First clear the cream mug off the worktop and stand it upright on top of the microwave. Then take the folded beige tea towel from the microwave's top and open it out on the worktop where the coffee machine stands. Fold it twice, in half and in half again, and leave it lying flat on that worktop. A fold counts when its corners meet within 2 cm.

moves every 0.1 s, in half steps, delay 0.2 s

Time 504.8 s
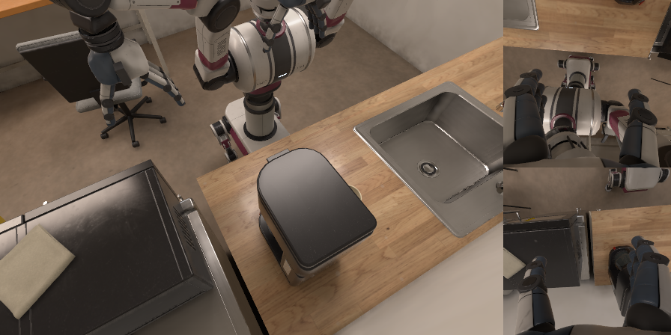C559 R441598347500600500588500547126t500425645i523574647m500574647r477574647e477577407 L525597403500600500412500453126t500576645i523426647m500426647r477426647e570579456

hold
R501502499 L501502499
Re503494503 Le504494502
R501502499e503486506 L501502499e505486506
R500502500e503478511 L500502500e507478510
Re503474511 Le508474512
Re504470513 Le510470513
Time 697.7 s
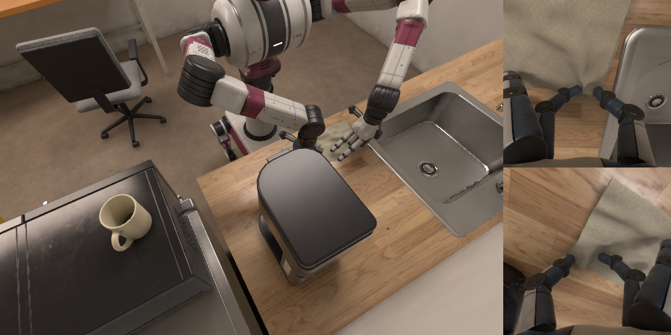C559 R538699369499600499550501587035t500472645i523602629m500525646r477602629e468604372 L593698389499600499590501544017t500518645i523401633m500484647r477401632e614598454

R499454501500484500500 L499454501500528500500i500497498
R501464501500480500500 L501462501501534499500t500506500r500497498
R503462503500480500500 L500462503501536499500i500496496
R500462506500480500500 L497464506500536500500r500497497
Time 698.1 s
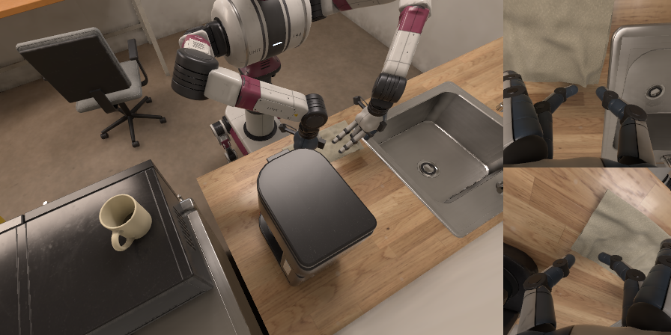C559 R538688369500600499544501590036t500472645i523602629m500525646r477602629e465600374 L593688389499600499594501533030t500524645i523401633m500477647r477400632e615594457

R498466507500480500500 L497466508500536500500i500498498
R500470506501482501500 L500468508500534500500r500499499
R500470508501482501500 L497470508500534500500
R500472511500480500500 L497472511503534500500
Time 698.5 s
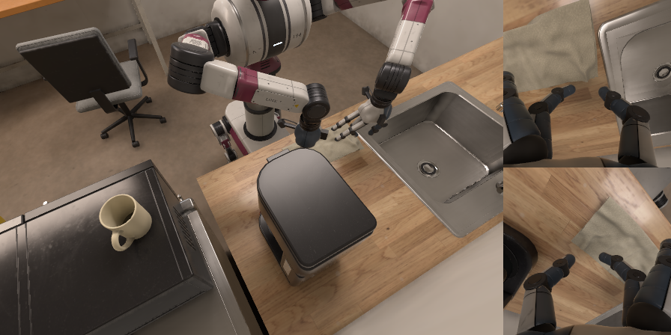C559 R538680370500600499530501595036t500472645i523602629m500526646r477602629e463596375 L593680390500600499600500507035t500527645i523398629m500474647r477398629e616591460

R500474511500480500500 L495474513503534500500
R500476511500480500500e496496501 L498478513500534500500
R500480511500480500500e496502498 L498480516500536500500
R500482514500480500500 L497480517500536500500
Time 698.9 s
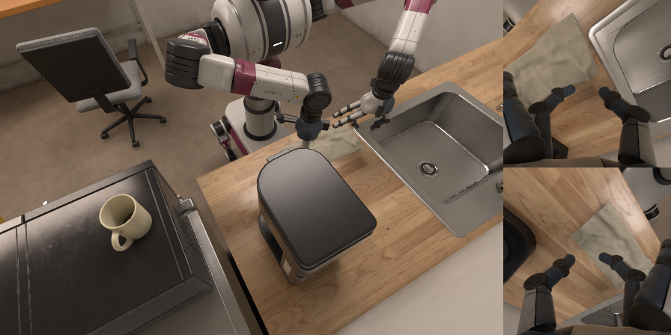C559 R538674372500600499516501599036t500472645i523602629m500526646r477602629e462594376 L592673393500600500598500481036t500527645i523397629m500474647r477397629e618590464

R500484514501482501500 L497484517500534500500
R501486516501482501500 L495488518500534500500
R500492517500480500500 L495490521500534500500
R500494517500480500500 L495494521500534500500
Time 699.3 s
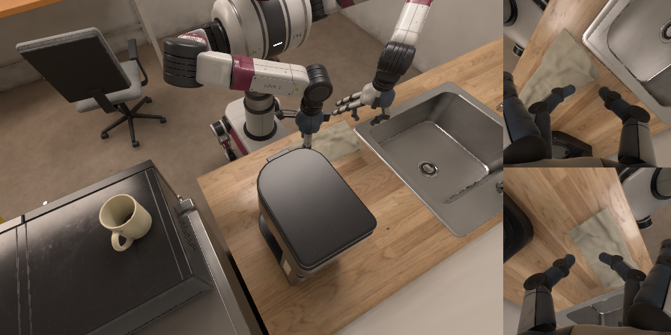C559 R538669375500600499502501600036t500472645i523602629m500526646r477602629e461593376 L592669396500600500590500456036t500527645i523397629m500474647r477397629e620589467

R500496517500482500500 L495496518501532499500
L497498511501520499500
hold
hold
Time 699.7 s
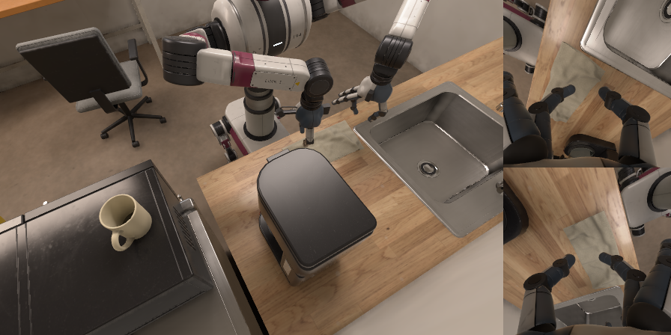C559 R538668378500600499489501599036t500472645i523602629m500526646r477602629e461592376 L591668400500600500578500437036t500527645i523397629m500474647r477397629e622589471

R500500500
Rt500497501i500499501m500503501r500499501
Rt500488503i500492507m500515504r500493506
Rt500470504i500482513m500528504r500482512
Rt500461501i500476515m500540500r500475515
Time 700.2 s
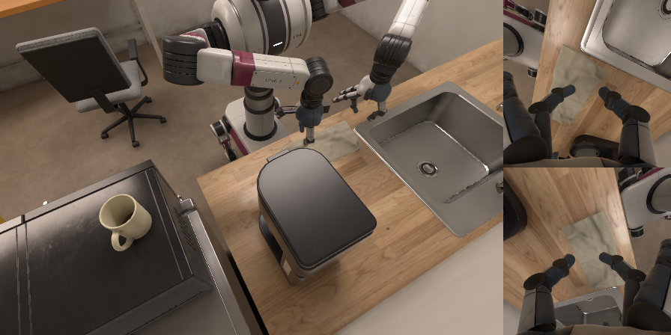C559 R538668379500600499486501599039t500471646i523602630m500527647r477602630e461592376 L590668401500600500574500433036t500527645i523397629m500474647r477397629e622589471

Rt500463497r500479511
Rt500477496i500487506r500487506
Rt500488497m500511497
Rt500493498m500506498
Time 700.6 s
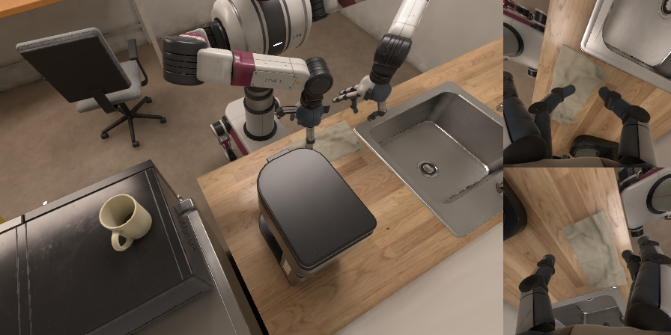C559 R538668379500600499486501599107t500438649i523581644m500563650r477580644e461592376 L590668401500600500574500433036t500527645i523397629m500474647r477397629e622589471

Rt500494498
R498512504503492500500t500505499i500491500m500493499r500492500
R494540514506478500500t500511499i500487500m500488500r500487500
R491562520507468502500i500488500m500489500r500488500
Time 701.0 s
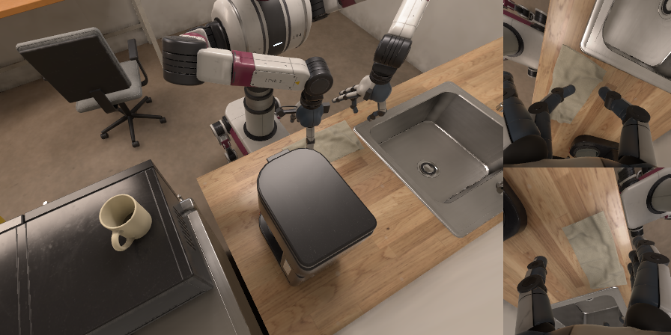C559 R538668379500600500486500599126t500425645i523575646m500573647r477574646e461592376 L590668401500600500574500433036t500527645i523397629m500474647r477397629e622589471

R490568521508466503500t500509500i500489500m500489500r500489500e506544480
R491566520508470503500t500507500i500496500m500496500r500495500
R495564513504480502500t500506500i500496500m500496500r500495500
R497562508503490500500t500497500i500499500m500499500r500499500
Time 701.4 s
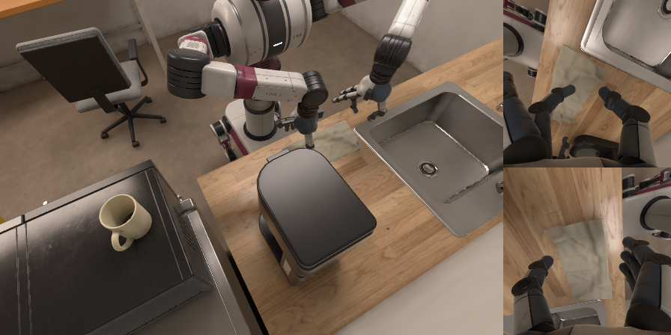C559 R537679383498600504467495594106t500436645i523561647m500560647r477560647e461599373 L590668401500600500574500433036t500527645i523397629m500474647r477397629e622589471

R498562504t500503501i500495500m500496500r500495500
R500550500t500502500i500498500m500498500r500499500
R500526500r500498500
Rt500510500i500496500m500495500r500495500e497508497
